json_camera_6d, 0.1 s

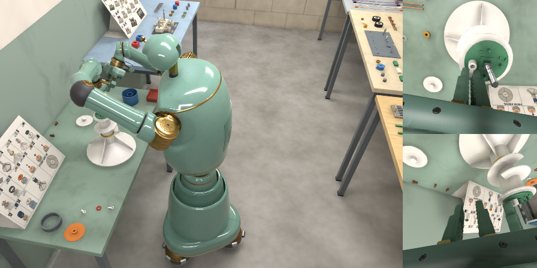R -471 -228 1673, -46 87 19, 70 49 -52, 20. L -477 -130 1597, -1 73 68, -31 65 -69, 5. Base. Camera 1992, 0 -73 -69
{"right": {"position": [-0.471, -0.228, 1.673], "rotation": [0.543, 0.103, 0.833, 0.702, 0.488, -0.518], "gripper": 0.020}, "left": {"position": [-0.477, -0.130, 1.597], "rotation": [0.951, 0.215, -0.222, -0.309, 0.650, -0.694], "gripper": 0.005}, "base": [0.000, 0.000, 0.000]}

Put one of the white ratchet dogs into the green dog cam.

{"right": {"position": [-0.471, -0.228, 1.673], "rotation": [0.543, 0.103, 0.834, 0.702, 0.489, -0.518], "gripper": 0.020}, "left": {"position": [-0.476, -0.129, 1.599], "rotation": [0.951, 0.215, -0.221, -0.308, 0.651, -0.694], "gripper": 0.005}, "base": [0.000, 0.000, 0.000]}
